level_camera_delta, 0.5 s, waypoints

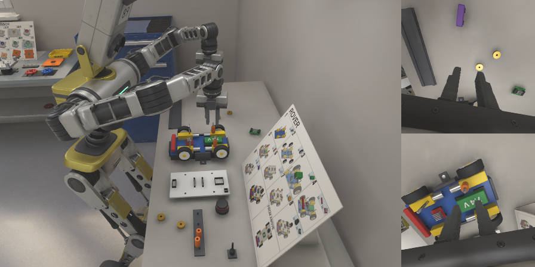R 27 625 930, 0 100 0, 99 0 -15, 25. L 24 572 1197, 0 100 -1, 96 0 -29, 26. Base. Camera 753, -2 59 81, 100 3 0

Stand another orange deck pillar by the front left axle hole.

R474517306499500501503 L500500499500500500500 B500500500
